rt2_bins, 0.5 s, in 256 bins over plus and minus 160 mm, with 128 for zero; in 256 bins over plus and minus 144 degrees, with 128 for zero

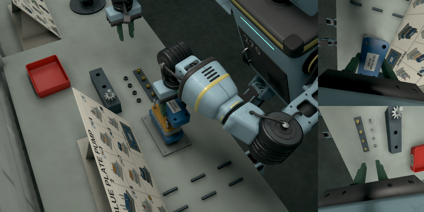R 481 -296 203, 0 0 -100, 100 1 0, 28. L 475 59 187, 0 0 -100, 100 1 0, 58. Base. Camera 775 598 992, -26 -55 -79, -90 44 -1

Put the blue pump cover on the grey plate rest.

0 128 128 128 128 128 128 191 122 222 107 128 128 128 144 128 128 128
